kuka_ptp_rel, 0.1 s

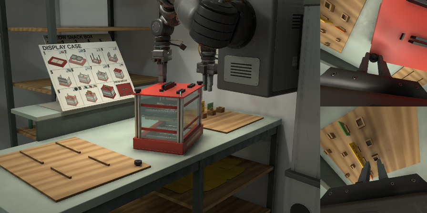R joints 100 24 -123 64 -68 21 41, 642 -318 147, 0 0 -100, -100 0 0, 20. L joints 113 -15 -136 61 -51 44 -156, 609 -14 228, 0 0 -100, -52 85 0, 24. Torso joints 807. Base. Camera -587 957 454, 76 -61 -22, -63 -78 0

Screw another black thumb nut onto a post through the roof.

R: PTP_REL {A1 0.06, A2 0.10, A3 0.07, A4 0.26, A5 -0.02, A6 -0.13, A7 0.13}
L: PTP_REL {A1 0.07, A2 0.11, A3 0.16, A4 0.25, A5 -0.05, A6 -0.18, A7 0.06}
L: GRIP(34.2)
